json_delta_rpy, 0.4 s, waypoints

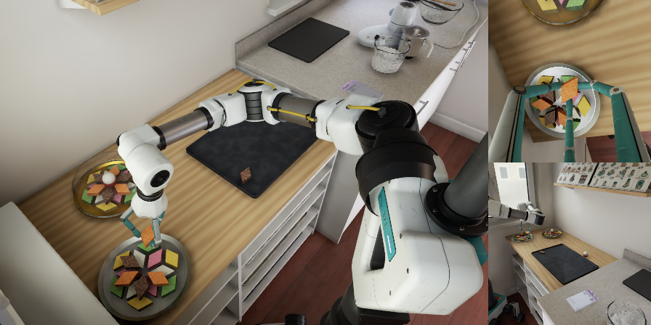R 563 -142 81, 22 3 -98, -97 -14 -22, 35, tips 0 -25 200, 21 12 199, -20 11 200. Base. Camera 243 302 915, 8 -66 -74, -99 -12 0

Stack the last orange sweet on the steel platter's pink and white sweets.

{"arm": {"position": {"x": 4.0, "y": 32.7, "z": -28.0}, "rotation": {"roll": 0.3, "pitch": -0.7, "yaw": 0.8}, "grip": 0.12, "thumb": {"thumb_x": 0.0, "thumb_y": 8.2, "thumb_z": -1.8}, "index": {"index_x": -4.6, "index_y": -6.2, "index_z": -2.3}, "middle": {"middle_x": 4.3, "middle_y": -6.4, "middle_z": -1.9}}, "base": {"forward": -0.1, "left": 0.0, "turn_left": 0.0}}
